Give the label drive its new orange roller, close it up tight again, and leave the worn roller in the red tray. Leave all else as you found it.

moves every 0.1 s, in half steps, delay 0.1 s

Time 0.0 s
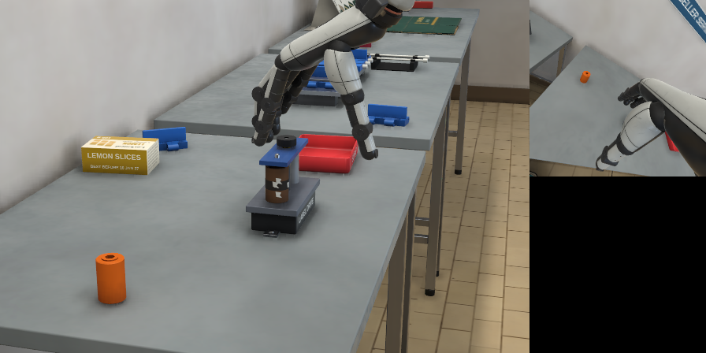C518 R517581549501600500411501546136t521485675i530648677m506649678r482650673l460647646e607513453

hold
B500497500
B501488500
R501500501 B503476500
B504464500
B505455500
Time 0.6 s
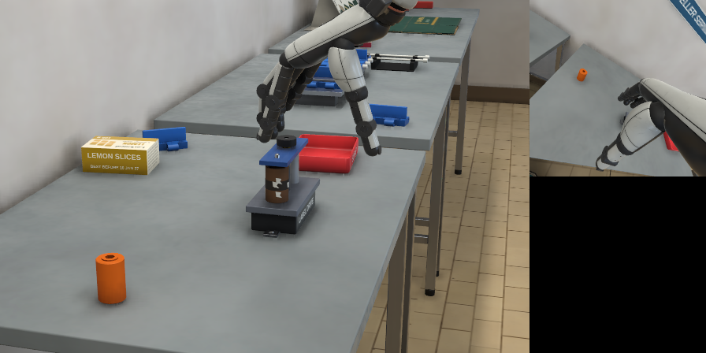C518 R519581555501600500411501546136t521485675i530648677m506649678r482650673l460647646e609513458

B505447500
B506441500
B506436500
B506435500
B506436501
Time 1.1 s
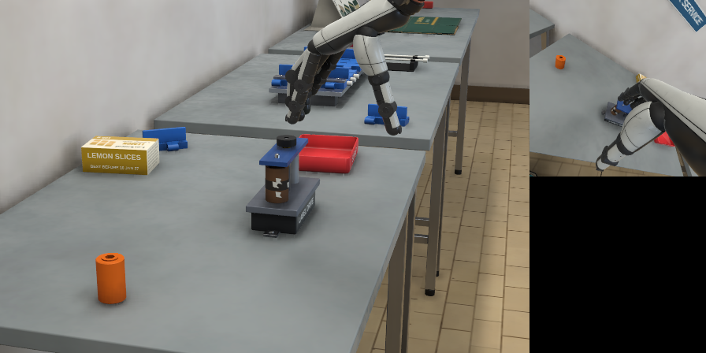C518 R531581584501600500411501546136t521485675i530648677m506649678r482650673l460647646e620513485

B506438501
B506443500
B505450500
B504459500
B503470500
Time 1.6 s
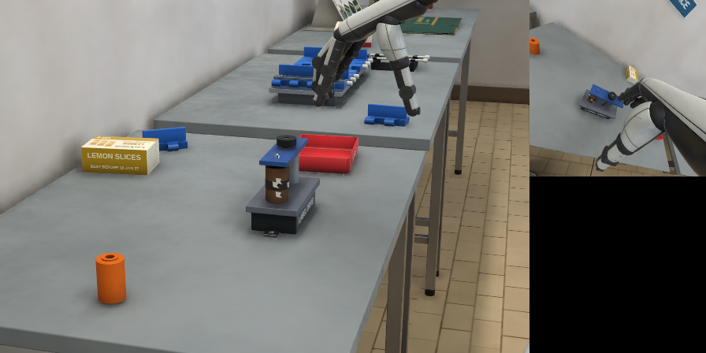C518 R543581612501600499411501546136t521485675i530648677m506649678r482650673l460647646e632513515

B502482500
B501493500
hold
hold
hold
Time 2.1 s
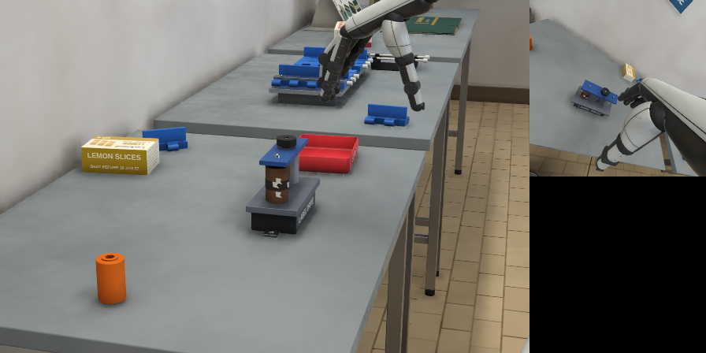C518 R545581618501600499411501546136t521485675i530648677m506649678r482650673l460647646e636513523

hold
hold
Ri501500500r500497501
Ri502500500m501500500r500465500l501486506
Ri503500500m502500500r501423476l505444506
Rm503500500r503418439l510413476
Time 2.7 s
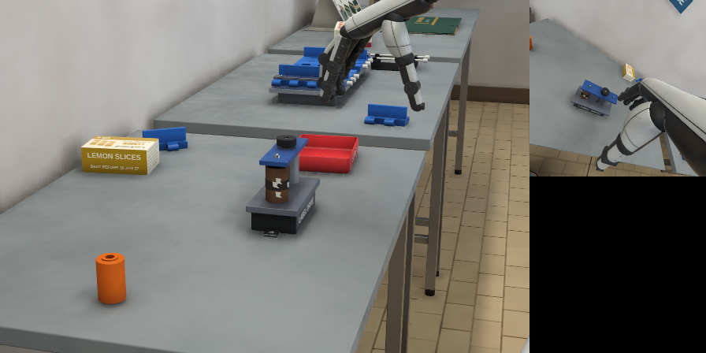C518 R545581618501600500411501546136t521485675i531648677m506649678r482626674l461638650e636513523

Rr504449424l508429440
Rr502485449l504467438
Ri501500500r501499480l501497464
Rl501500492
R499500501t500503501i500497501m500497500r500500498l501501495
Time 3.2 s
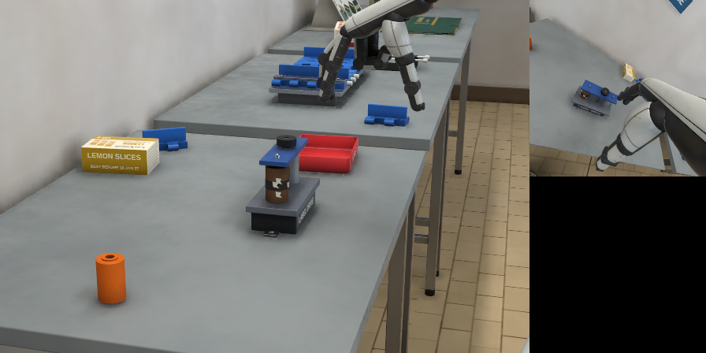C518 R545581618501600500411501546136t521484675i534648677m509649678r486557595l469555588e636513523

R490502502500506500500t500505501i500495501r500500498
R479504502500510500500t500515504i500490503m500493501r500500496l501501496
R470506502500514500500t500503501i500495500m500496500r499500500l500500499
R465508505501518501500t500505500i500493500m500493500r500500501
R461508507501520501500t500505499i500493499m500490500
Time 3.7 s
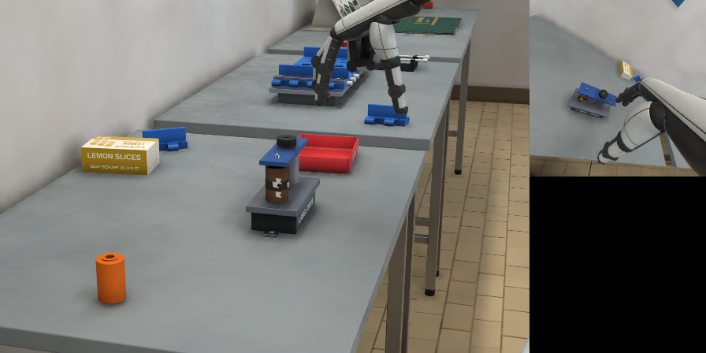C518 R540582619501600499416501554126t521493678i534639679m509643678r486557593l470555584e635512525

R459508505501520501500i500491499m500489500
R460510504501518501500i500491500m500489500
R460508504501518501500t500504498i500490499m500489499
R462508505501520501500t500508499i500489500m500488500
R462508505501520501500t500510500i500489500m500488500
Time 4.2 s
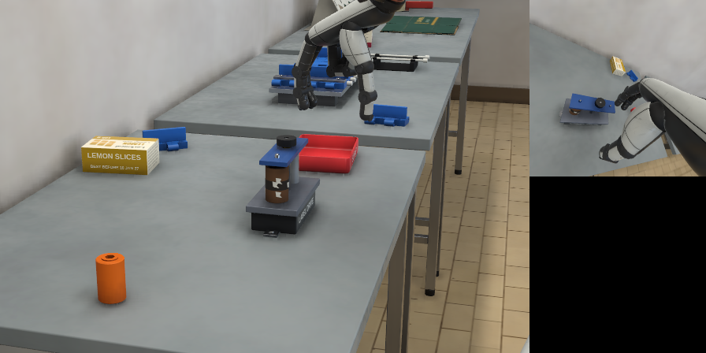C518 R529585620501600499427501568101t522502677i533624678m509625678r486557594l469555584e631512530

R462510505500518500500t500511500i500487500m500488500
R462508505500518500500t500511500i500495500m500490500
R455512507501522501500t500510500i500495500m500495500
R449512507501524501500t500510500m500497500
R453510505501522501500i500493499m500495499r500500499l501501499
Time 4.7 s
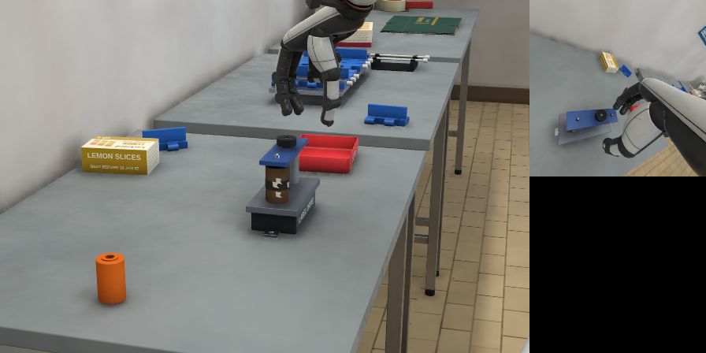C518 R517588622500600499442501581071t522519677i533611678m509610678r486557594l469555584e624512536

R466508504501516501500t499500500i500499500m500499500r500500501l501500500
R484504502501508501500t500501500i500499500m500499500r500500501
Ri500502501m500502501r500500501
R503498500i500501500
Rt500501500
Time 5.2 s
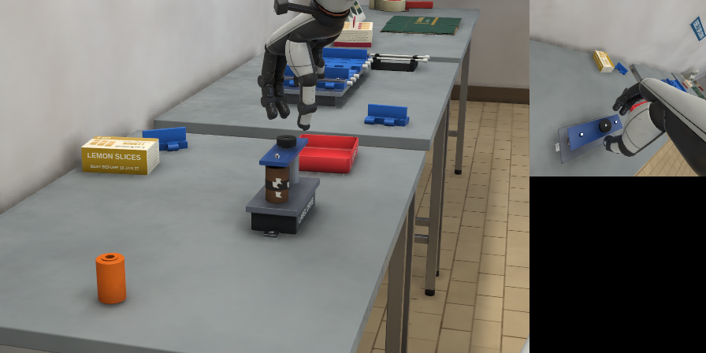C518 R511590623500600500450500587064t522523677i533609678m509608678r486557594l470555585e618513540

hold
hold
R504498498
R504496498
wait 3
R497508497t500504500i500497500m500497500
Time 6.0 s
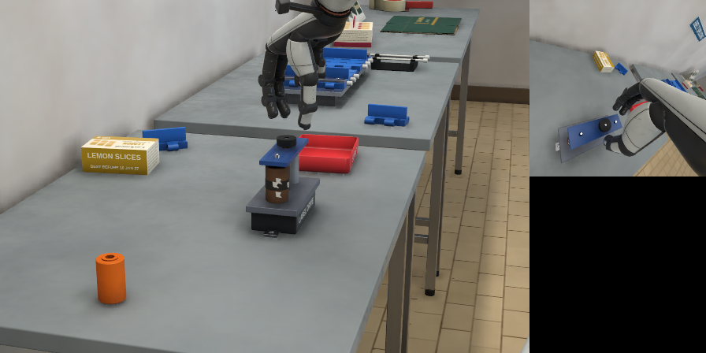C518 R511589623500600500450500587064t522524677i533609678m509609678r486557594l470555585e618513540

R494518494t500505499i500498500m500497499r500500499
R491528495t501517497i499492499m500491498r500501496l500501497
R494534497t500501500i500499500m500499500r499500500l500501500
R500534497t500511499i500494500m500494499r500500499l500500499
R501526499t499496502i501499501m500499501r500500502l500499502
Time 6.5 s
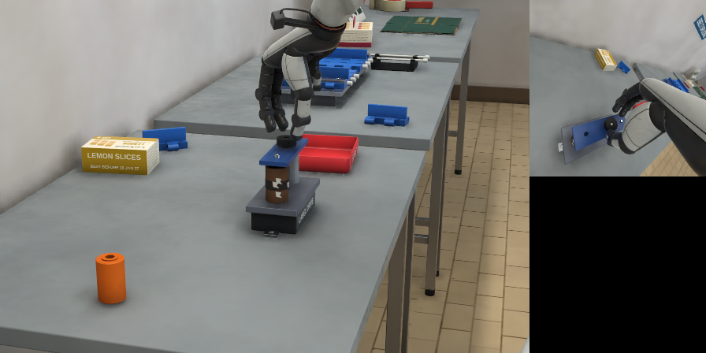C518 R510596622500600500450500587049t522533676i533604678m509603677r486557593l470556583e617513541

R501514499t499504500i500493500m500493500
R503506500t500506501i500490500m500490501
R503500500t500511500i500488500m500489500
Rt500499500i500499500m501500500
Rt501507498i500498499m500499499r500500498l501501498
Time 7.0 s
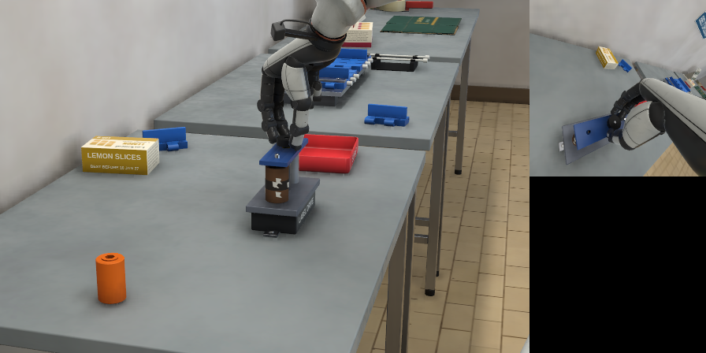C518 R510599622500600500450500587030t521540677i534591678m509591678r486557594l469555585e616513541

Rt502520493i499493497m500493496r500500496l501501496
Rt504536488i498482495m499482494r500500496
R500498500500482500500t504536487i498484495m499485494r500500496l501501496
R500496500500460500500r500500496l501501496
R501496501500450500500i497484495r500500496
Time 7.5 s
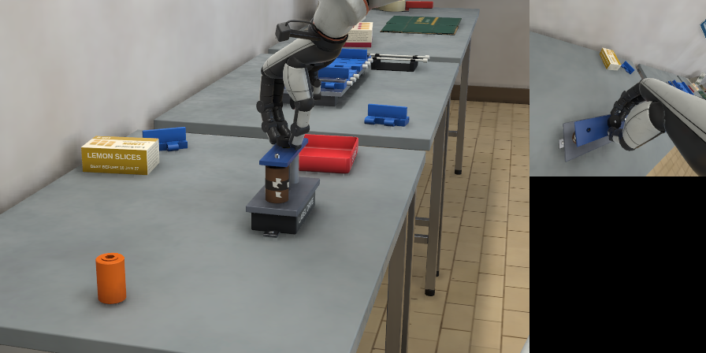C518 R510599621501600500442500582025t522543676i534590677m508589676r486557589l470557580e617513541

R500498503500450500500r500501496l500501497
R500498503500454503500r500501496l500501497
R501496501500456503500
R500498500499454501500t502535487r499501496l500501497
R500498500499452501500
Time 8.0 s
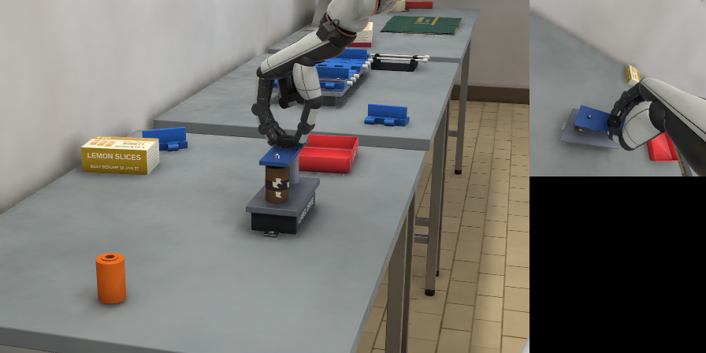C518 R510599622501600501412500548025t523543676i533591677m508588676r486558583l470558575e617513543

R500498500499448501500
R499498501499446501500t502531489i499484495m500488495r500501499l500501499
R485498516499462501500t501514496i499493498m500495498r500501500
R467498535499484501500t500499500i499500500m500501500r500500501l500500501
R446496540i499503500
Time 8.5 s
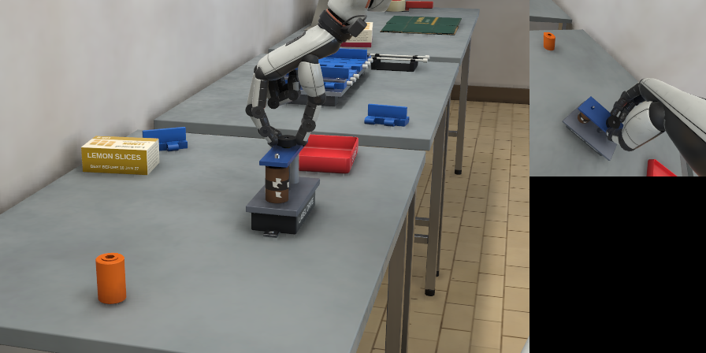C518 R509599623500600501400500509026t525538677i533587677m508584674r486559580l469560573e612515550

R428500523i500504501
R429500493i501503501m500502501
R441498466t503503499i500503500m500503500
R472496454t500492500i500509500m500510501r500499503l501498503
R501498449t500486501i501514500m500515501r500499506l501498504
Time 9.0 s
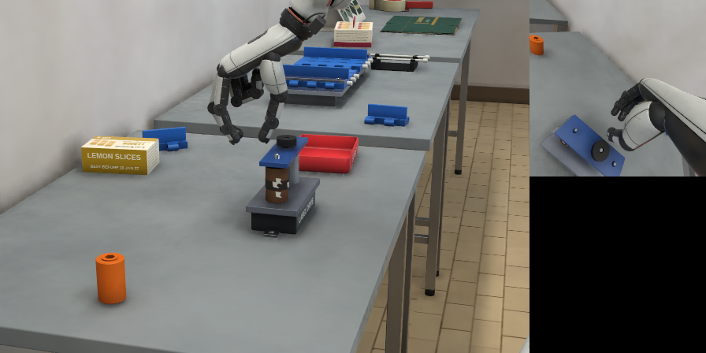C518 R492599624501600500400501509029t522541675i533593677m508591676r486559582l469559574e602520558

R527498462t499482501i501518501m501519501r500499505l502496505
R545498482t500482501i501518501m501518501l501497505
R550498509t499485500i500510500r500500503l501498504
R546498533t496483500i500504500r500500503
R523500549t492486500m500502500r500500503l500500502
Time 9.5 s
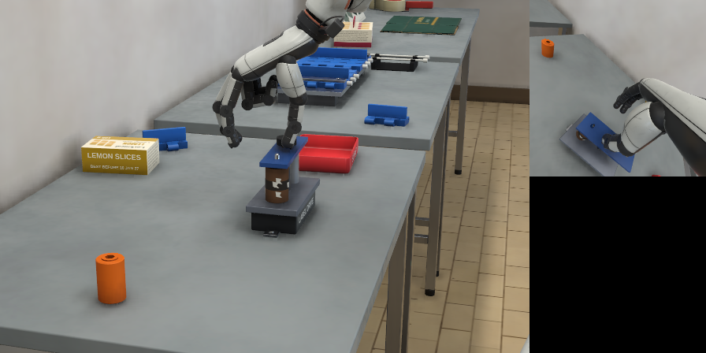C518 R500599618499600500400499510074t529521677i534616678m509616678r486557589l470554581e609516551

R497500555t490493500r500500503l500500502
R471500542t492499500r500500503l500501502
R455500518t497504500r500500503
R453498491t502506500l500501501
R464498468t504507500
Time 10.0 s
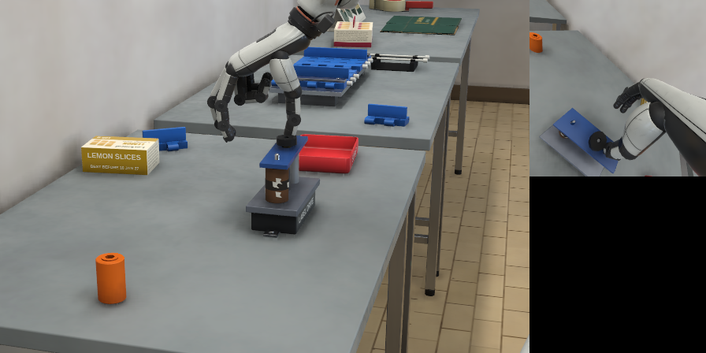C518 R495599628500600500400500509085t516510676i534616678m509617678r486557593l470555584e603520559

R485496452t507507500
R507498443t511505501
R530498451t516499501
R550500473t514489502
R555500506t506486501
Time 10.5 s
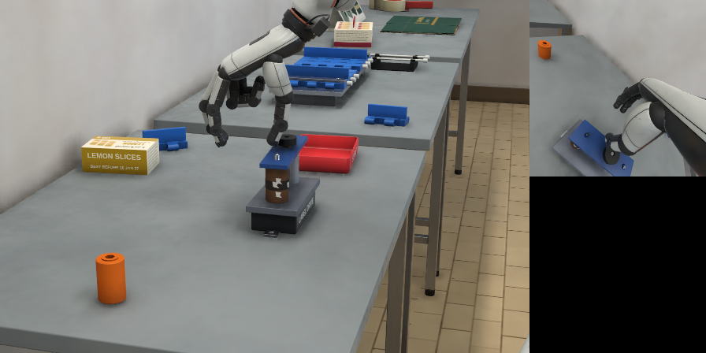C518 R497599617500600501400500509070t528525676i534616678m509617678r486557594l469555585e607517552

R545500531t500487501
R521500548t496491500
R496500551t494496500
R474498539t492500500
R457498520t492505500
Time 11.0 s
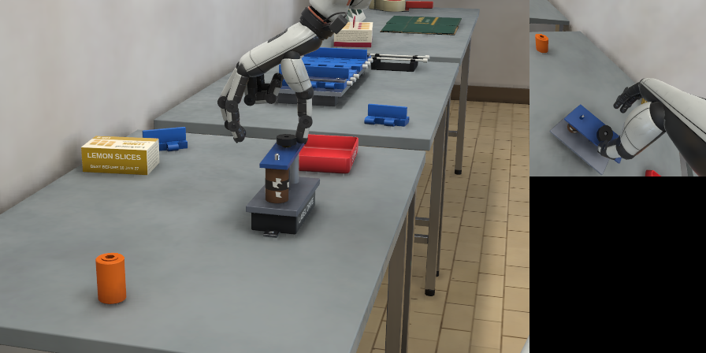C518 R501598627500600500400500509089t527507677i534616678m509617678r486557594l469555585e607518555

R453498491t494509500
R460498467t499511500
R480498451t504512500
R504498443t510509500
R530498451t515503501
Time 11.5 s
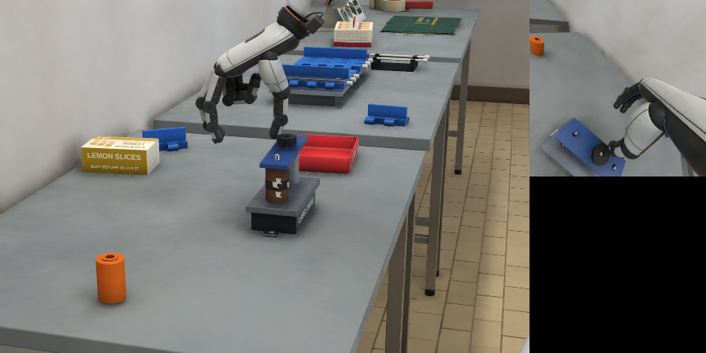C518 R492598623500600501400500508073t508523675i534616678m509617678r486557594l469555585e602520558

R550500470t515492502
R555502506t508488502
R546500533t502486501
R523500549499502499500t497488500
R499500554499502499500t492491500
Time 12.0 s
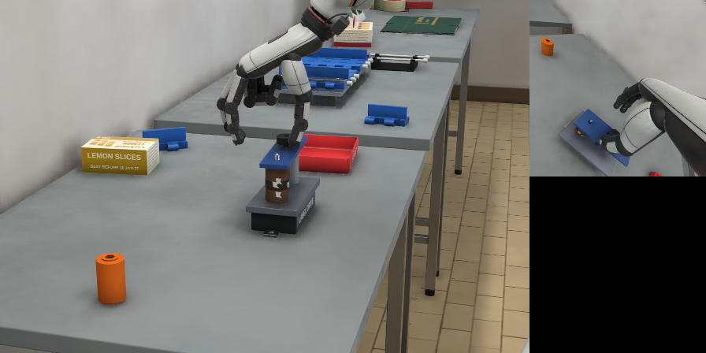C518 R502598621499600500400499509079t532516677i534616678m509617678r486557594l469555585e609516552

R473500543499504499500t491498500
R457500522t491504500
R453498494501504501500t494509500
R460498470501504501500t498511500
R480496454501504501500t504512501
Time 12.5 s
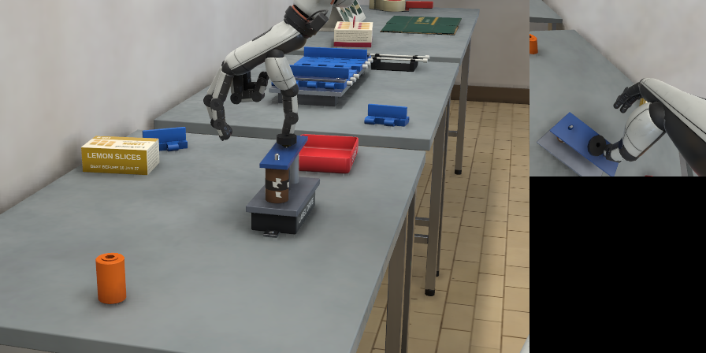C518 R494598628500600500401500512087t513508676i534616678m509617678r486557594l469555585e602520559

R504498446500506500500t510509501
R528498453499508501500t515503502
R547500468t515492502
R554502501500506500500t509486501
R549500530500506500500t503484501
